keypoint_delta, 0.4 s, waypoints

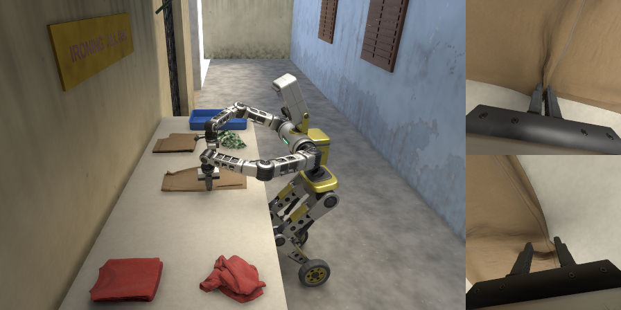R -129 866 1658, 0 100 0, -15 0 99, 42. L -130 905 1415, -1 98 21, 99 -2 13, 7. Base. Camera 923, 0 45 89, 100 1 0

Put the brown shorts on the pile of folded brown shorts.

R499516503501498492501502492 L500505499495501498504501500 B500500500
